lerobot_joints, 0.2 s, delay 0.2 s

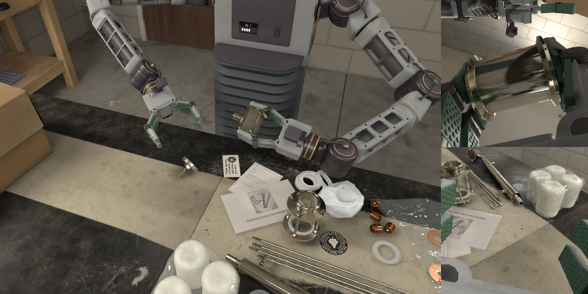R joints 99 64 -119 121 -46 -8 -37, 592 -90 935, 61 75 -27, 72 -66 -23, 112. L joints 43 52 -52 95 -17 61 118, 552 93 990, -7 -98 16, 83 -15 -54, 64. Torso joints 255. Camera 1214 255 1515, -70 -25 -67, -34 94 0
{"right_j1.pos": 98.8, "right_j2.pos": 63.9, "right_j3.pos": -119.3, "right_j4.pos": 121.0, "right_j5.pos": -45.5, "right_j6.pos": -8.0, "right_j7.pos": -37.0, "right_grip.pos": 100, "left_j1.pos": 42.8, "left_j2.pos": 51.7, "left_j3.pos": -51.8, "left_j4.pos": 95.0, "left_j5.pos": -17.0, "left_j6.pos": 61.1, "left_j7.pos": 118.4, "left_grip.pos": 57, "t1.pos": 254.9}

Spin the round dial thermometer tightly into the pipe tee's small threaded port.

{"right_j1.pos": 106.0, "right_j2.pos": 59.5, "right_j3.pos": -130.0, "right_j4.pos": 123.9, "right_j5.pos": -22.0, "right_j6.pos": -24.2, "right_j7.pos": -51.5, "right_grip.pos": 100, "left_j1.pos": 42.0, "left_j2.pos": 51.3, "left_j3.pos": -50.5, "left_j4.pos": 95.1, "left_j5.pos": -18.0, "left_j6.pos": 61.2, "left_j7.pos": 119.2, "left_grip.pos": 48, "t1.pos": 254.3}
